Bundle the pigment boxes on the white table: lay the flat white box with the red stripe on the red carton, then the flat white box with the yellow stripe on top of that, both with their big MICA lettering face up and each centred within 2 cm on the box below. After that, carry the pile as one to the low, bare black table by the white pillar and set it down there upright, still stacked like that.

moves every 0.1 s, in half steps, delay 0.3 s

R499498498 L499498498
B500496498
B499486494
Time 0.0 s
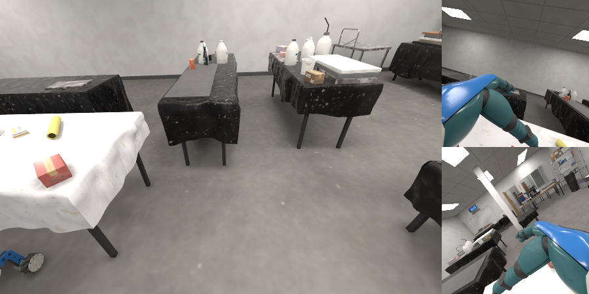C536 R228551435546521587589500453096t515488623i521606624m504606625e197623399 L093551452569541560550533420096t515512623i521394624m504394625e034614390

R503498497 B497471488
B496457483
B495446478
B494438475
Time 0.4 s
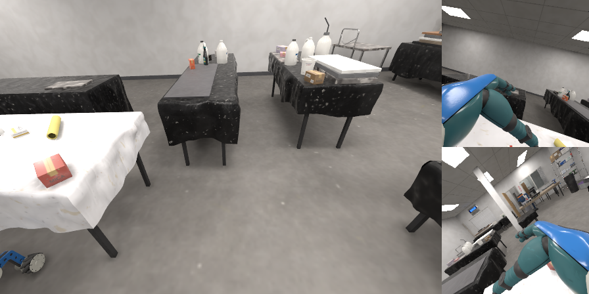C536 R230550434547521586588499452096t515488623i521606624m504606625e199623399 L095552453570541559549533419096t515512623i521394624m504394625e036614391

B494435473
B494436473
B494443475
B495451478
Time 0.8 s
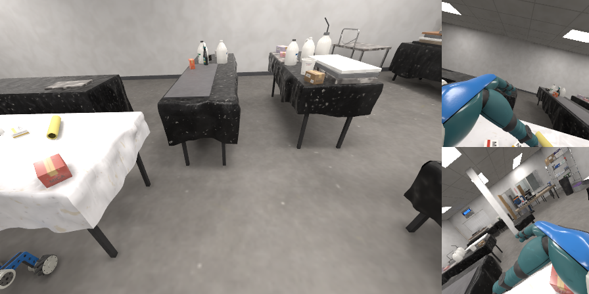C536 R262551427552521583585500447096t515488623i521606624m504606625e225623394 L129552455573541554544533416096t515512623i521394624m504394625e062613396

B496461483
B498475489
L487498499 B499489495
hold
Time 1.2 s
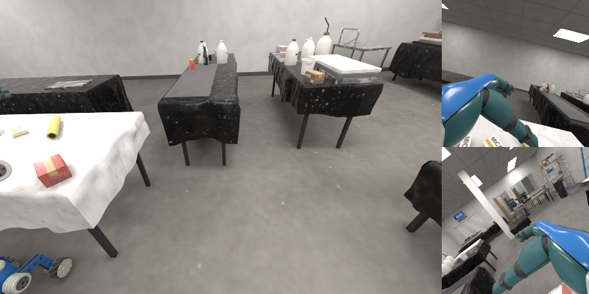C536 R293551417557521579581500441096t515488623i521606624m504606625e254623387 L162551454576542550538533414096t515512623i521394624m504394625e091614400

hold
hold
hold
hold
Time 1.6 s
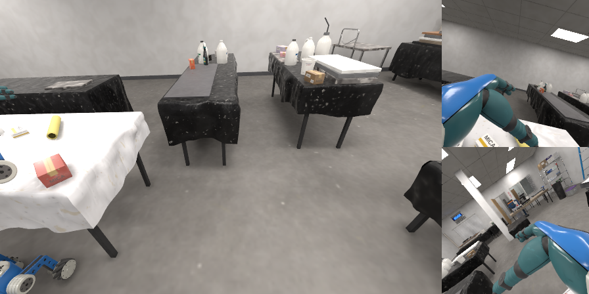C536 R298551415558521579580500440096t515488623i521606624m504606625e262622385 L167552453577541549537533413096t515512623i521394624m504394625e099614400

hold
hold
hold
hold
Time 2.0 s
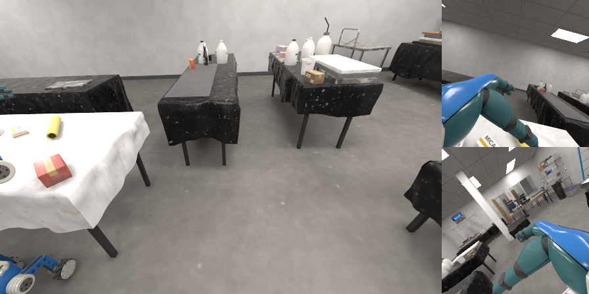C536 R298551415558521578580500440096t515488623i521606624m504606625e262623385 L167551453577541549537533413096t515512623i521394624m504394625e099614401

L497496499
L496484500500498500500
L491472506497492499500
L477464518491482499500
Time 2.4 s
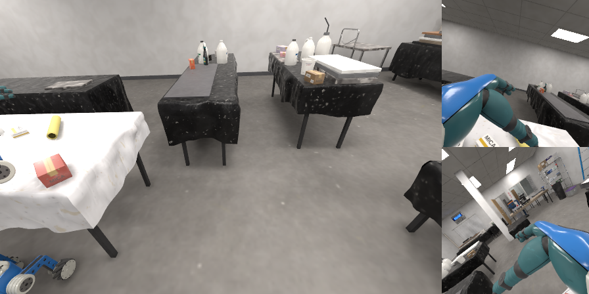C536 R298551415558521578580500440096t515488623i521606624m504606625e262623385 L167551453577541549537533413096t515512623i521394624m504394625e099613401

L464466529487472499500
L456474535484464498500
L455488537484462498500
L457498539484462498500
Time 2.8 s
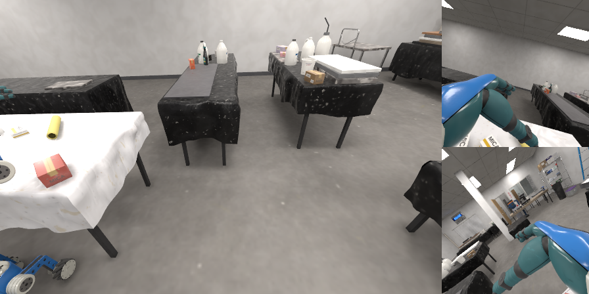C536 R298551415558521578580500440096t515488623i521606624m504606625e262623385 L164547456573543553544529415096t515512623i521394624m504394625e100609405

L455504539484462498500
L455508539482464498500
L455512539482464498500
L457518539485464500500
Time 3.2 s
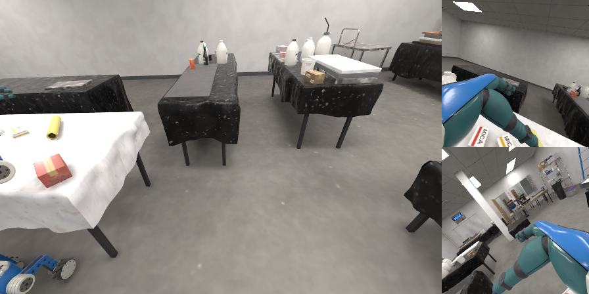C536 R298551415558521578580500440096t515488623i521606624m504606625e262623385 L154545465558549565565519427096t515512623i521394624m504394625e102600410

L457524539485462500500e486472508
L460526540485464500500e432428503
L458528540484464498500e402390498
L452536541482462498500e413388492
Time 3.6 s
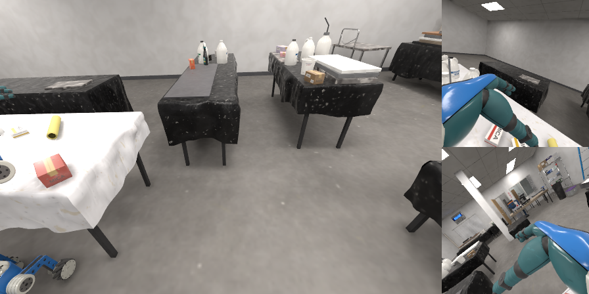C536 R298551415558521578580500440096t515488623i521606624m504606625e262623385 L145549474542556571582510444096t515512623i521394624m504394625e103596412

L449542540481462497500e448406493
L454548542481464497500e475426497
L456554541484464498500e488448498
L456562541484464498500e503468503
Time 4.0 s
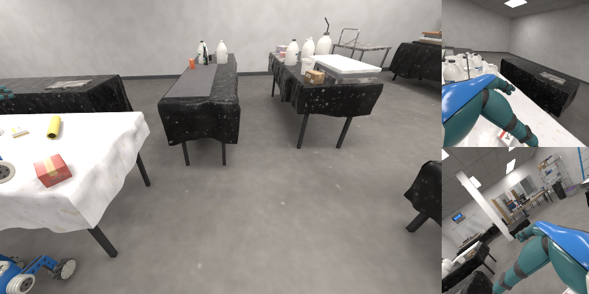C536 R298551415558521578580500440096t515488623i521606624m504606625e262623385 L135557482523565573594504467096t515512623i521394624m504394625e088578412

L458570540484464498500e516486509
L458582540482466498500e529510514
L462590541484468498500e534524515
L465598537487470499500e536532514
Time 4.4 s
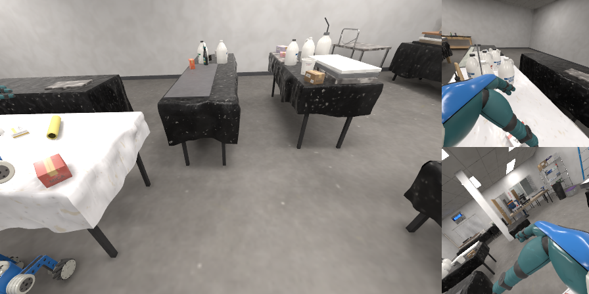C536 R298551415558521578580500440096t515488623i521606624m504606625e262622384 L125569491506573569600500492096t515512623i521394624m504394625e085566412

L468602532489472500500e537540511
L473604524489478500500e536544509
L478606520491482499500e533542506
L483610516493486498500e529540503
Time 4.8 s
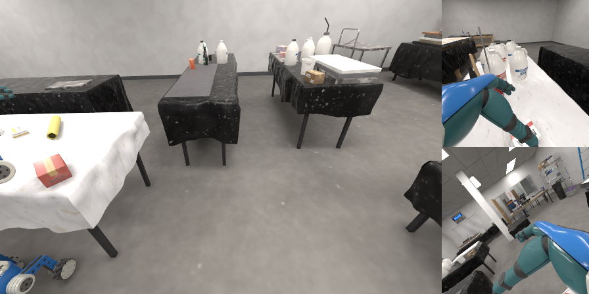C536 R298551415558521578580500440096t515488623i521606624m504606625e262623385 L117589499492580560599499515096t515512623i521394624m504394625e091570415

L485608512496488500500
L490604508497492499500
L493598505
L496574501500498500500
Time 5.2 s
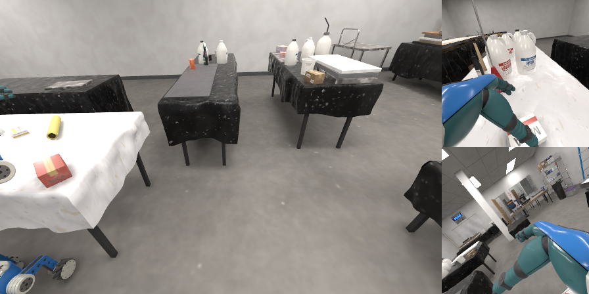C536 R298551415558521578580500440096t515488623i521606624m504606625e262623385 L113612503485583553596500527096t515512623i521394624m504394625e098578416

L499544498
L499518496
hold
hold
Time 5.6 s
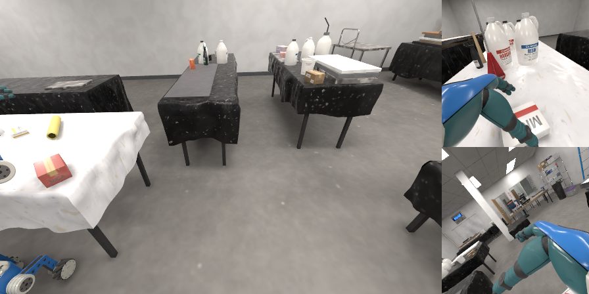C536 R298551415558521578580500440096t515488623i521606624m504606625e262623385 L111630505484584552595500530096t515512623i521394624m504394625e102587415

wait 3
L501494497
hold
L500494496
hold
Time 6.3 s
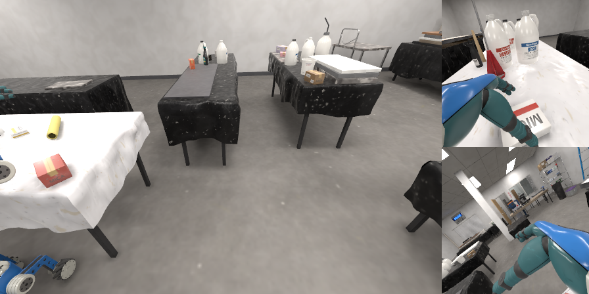C536 R298551415558521578580500440096t515488623i521606624m504606625e262623385 L111632504484584552595500530096t515512623i521394624m504394625e103588415

hold
hold
L499506498
L500516500
L500532500
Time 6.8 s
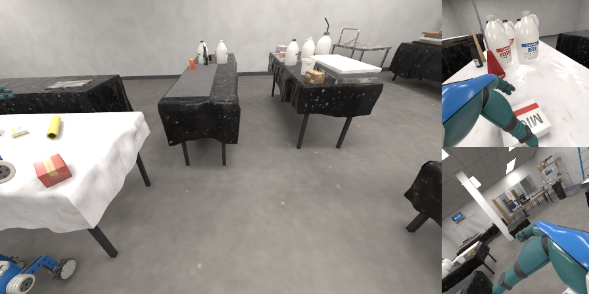C536 R298551415558521578580500440096t515488623i521606624m504606625e262623385 L112631504484584552595500530096t515512623i521394624m504394625e102588415

L499544503t500499500
L498550501t500495501i500503501m500502500
L500544500500500500500t500498501i500502501
L499532498m500502500
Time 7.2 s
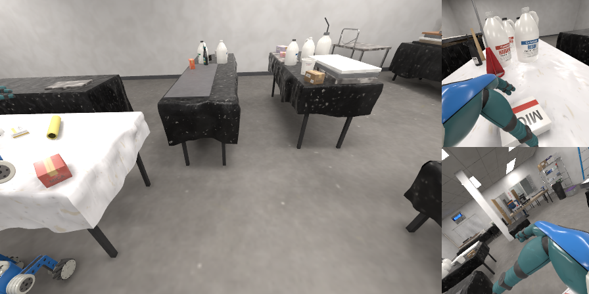C536 R298551415558521578580500440096t515488623i521606624m504606625e262623385 L112636505484584552595500530096t515512623i521394624m504394625e104590415

L499522496
L499510496
hold
hold
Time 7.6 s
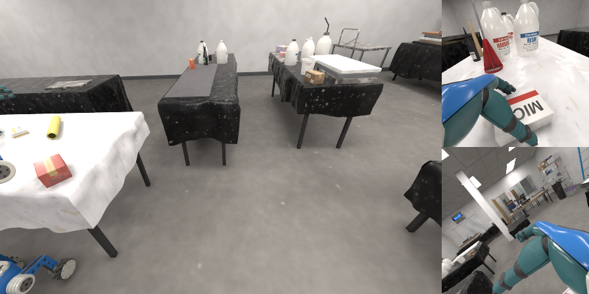C536 R298551415558521578580500440096t515488623i521606624m504606625e262623385 L112645505484584551595500530096t515510624i521397625m504396625e107593414

Lt500492501i500504500m500506500
Lt500486501i500510500m500512500
Lm500512500
Lt500502499i500494498m500506500
Lt500500501i500494500m500498500
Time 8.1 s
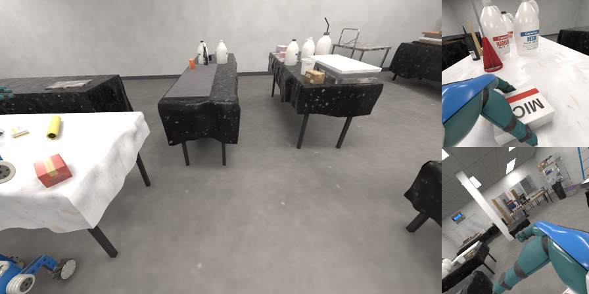C536 R298551415558521578580500440096t515488623i521606624m504606625e262623385 L111646505484584552595500530095t515508624i521399626m504397625e107594414

Lt500493501i500500501m500499500
L499494498t500484501i500511502m500504500
L499484498
L499468498m500506500e494482507
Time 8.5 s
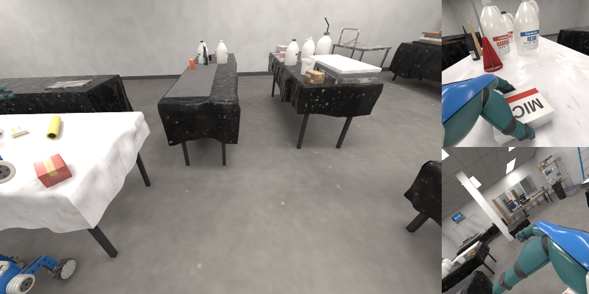C536 R298551415558521578580500440096t515488623i521606624m504606625e262623385 L111646505484584552595500530084t515502625i521399625m504406625e107594414

L499438498i500504500m500506500e486470508
L500414496e482462509
L499400498
L499404498
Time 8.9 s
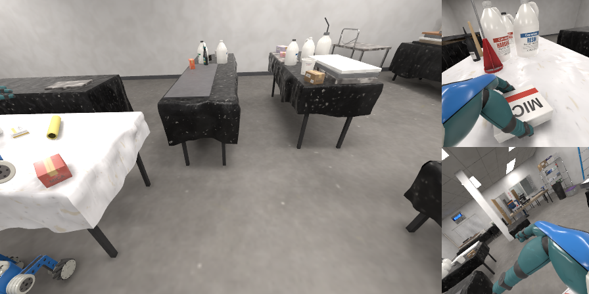C536 R298551415558521578580500440096t515488623i521606624m504606625e262623385 L111643505484584552595500530076t515496625i521405627m504406625e106593414

L499426498
L499452498
L499476498
hold
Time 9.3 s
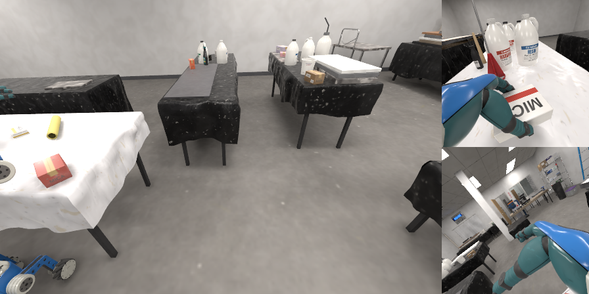C536 R298551415558521578580500440096t515488623i521606624m504606625e262623385 L112625505484584552595500530075t515496625i521405626m504406625e102585416

hold
hold
B499501494
B497502485
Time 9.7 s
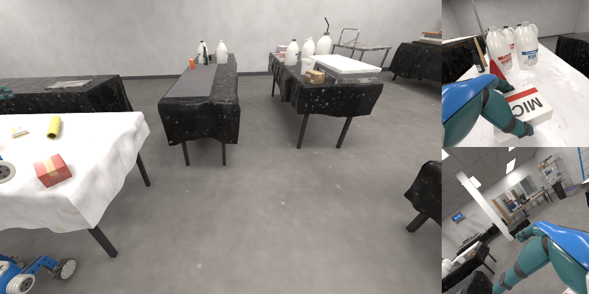C536 R298551415558521578580500440096t515488623i521606624m504606625e262623385 L111619505484584552595500530075t515496625i521405626m504406625e102583416

B494505473
L500494496 B492507462
B490510451
B489511442
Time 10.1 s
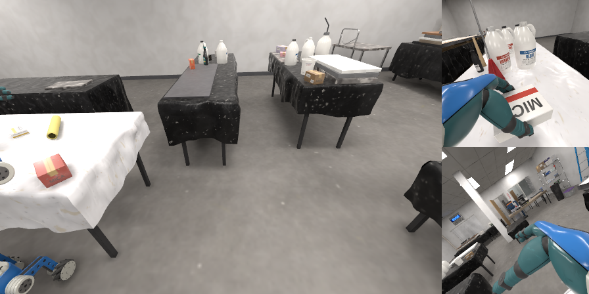C536 R300551411560521577579500438096t515488623i521606624m504606625e263623383 L116620506485584552596500528075t515496625i521405626m504406625e103583417

B487513434
B486514427
B484516421
B484517417
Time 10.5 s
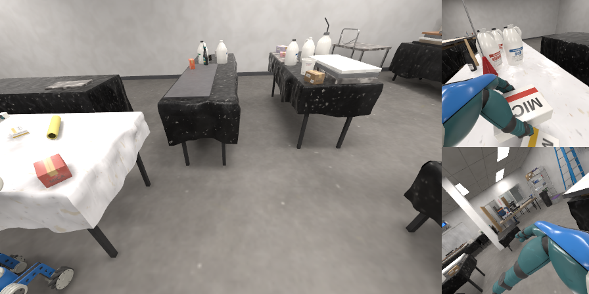C536 R308551388571521567569500427096t515488623i521606624m504606625e267623367 L140619509493584554599500513075t515496625i521405626m504406625e113583422

B484517416
B484517415
B484516418
B484515421
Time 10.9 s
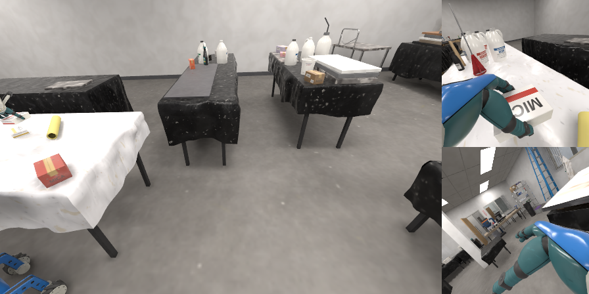C536 R314551351584521550551500414096t515488623i521606624m504606625e269623341 L177619506505584554600500491075t515496625i521405626m504406625e131583428

B485514426
B487514432
B489512439
B490510448
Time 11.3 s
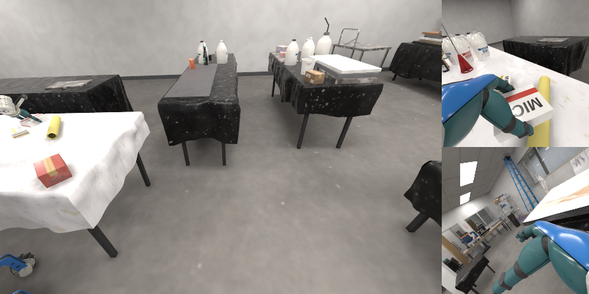C536 R311551313593521529530500405096t515488623i521606624m504606625e265623313 L214619495517584551595500468075t515496625i521405626m504406625e152583430

B491508458
B493506469
B496504480
hold
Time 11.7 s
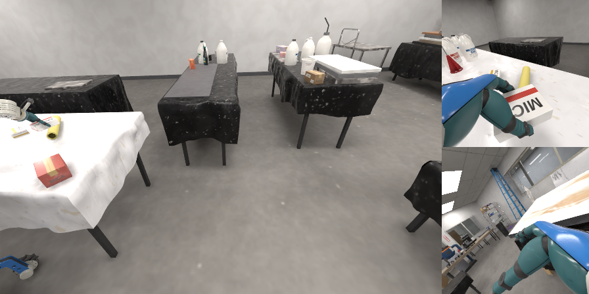C536 R304551287597521513514500401096t515488623i521606624m504606625e258623293 L238620483525584548588500453075t515496625i521405626m504406625e167583428

hold
hold
hold
hold
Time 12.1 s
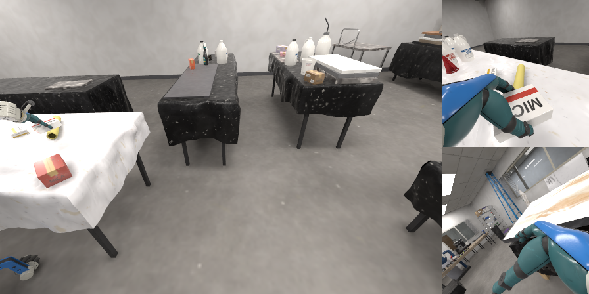C536 R301551279597521509509500400096t515488623i521606624m504606625e254623286 L244619478528584547586500449075t515496625i521405626m504406625e172583426

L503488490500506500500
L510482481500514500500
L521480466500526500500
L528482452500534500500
